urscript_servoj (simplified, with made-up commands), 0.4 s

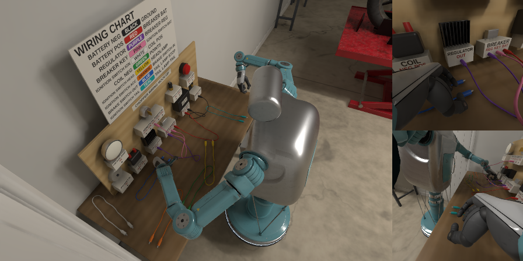R joints 45 74 -31 84 -58 114 121, 327 -427 919, -57 5 -82, 8 100 0, 10, tips 18 29 107, 18 65 108, 7 43 74. L joints 61 63 -69 105 66 -31 55, 549 219 827, 0 -58 -82, -100 0 0, 11, tips 18 -29 106, 18 -65 107, 6 -44 74. Torso joints 234. Base. Camera 15 678 1927, 35 -52 -78, -87 -49 -6
right: servoj([0.7801, 1.2937, -0.5386, 1.4730, -1.0037, 1.9886, 2.1091])
right: rq_move(228)
right: set_thumb([0.018, 0.029, 0.107])
right: set_index([0.018, 0.065, 0.108])
right: set_middle([0.007, 0.043, 0.074])
left: servoj([1.0661, 1.1017, -1.1983, 1.8256, 1.1450, -0.5408, 0.9526])
left: rq_move(226)
left: set_thumb([0.018, -0.029, 0.106])
left: set_index([0.018, -0.065, 0.107])
left: set_middle([0.006, -0.044, 0.074])
set_torso([0.234])
set_base([0.000, 0.000, 0.0000])

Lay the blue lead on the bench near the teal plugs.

right: rq_move(229)
right: set_middle([0.007, 0.044, 0.073])
left: servoj([1.0219, 1.0493, -1.1861, 1.8291, 1.0019, -0.5495, 1.0711])
left: rq_move(228)
